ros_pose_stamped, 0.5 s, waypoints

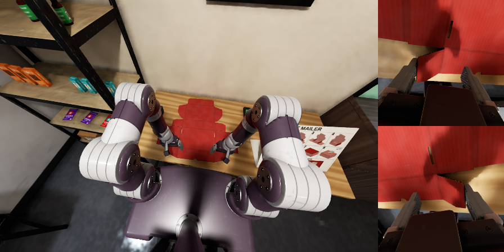R 302 -139 57, 0 20 -98, -1 -98 -20, 84. L 302 136 58, 0 -20 -98, 0 -98 20, 85. Base. Camera 10 8 801, 53 7 -85, 12 -99 0
right_pose: {position: {x: 0.3019, y: -0.1393, z: 0.0569}, orientation: {x: -0.995, y: 0.003, z: -0.002, w: 0.100}}
right_gripper: {position: 0.0840}
left_pose: {position: {x: 0.3021, y: 0.1362, z: 0.0579}, orientation: {x: 0.995, y: -0.001, z: 0.002, w: 0.101}}
left_gripper: {position: 0.0847}
base: {forward: 0.0000, left: 0.0000, turn_left: 0.000}

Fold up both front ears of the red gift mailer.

right_pose: {position: {x: 0.3015, y: -0.0957, z: 0.0720}, orientation: {x: -0.994, y: 0.004, z: -0.001, w: 0.105}}
right_gripper: {position: 0.0261}
left_pose: {position: {x: 0.3013, y: 0.0934, z: 0.0732}, orientation: {x: 0.994, y: -0.002, z: 0.001, w: 0.105}}
left_gripper: {position: 0.0263}
base: {forward: 0.0002, left: 0.0000, turn_left: 0.000}
